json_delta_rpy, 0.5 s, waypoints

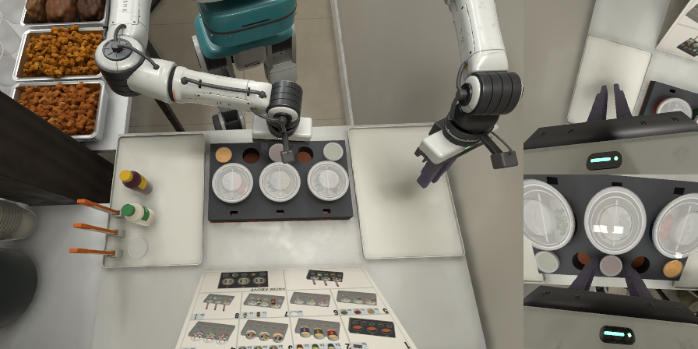R 499 -48 73, 0 0 -100, -36 -93 0, 60. L 694 240 168, 26 4 -97, 15 -99 0, 16. Camera 762 -165 807, -29 7 -96, 30 95 -2

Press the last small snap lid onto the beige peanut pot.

{"right": {"position": {"x": 7.9, "y": -25.6, "z": 61.1}, "rotation": {"roll": -0.1, "pitch": -0.9, "yaw": -3.8}}, "left": {"position": {"x": -0.1, "y": 0.1, "z": -0.1}}}
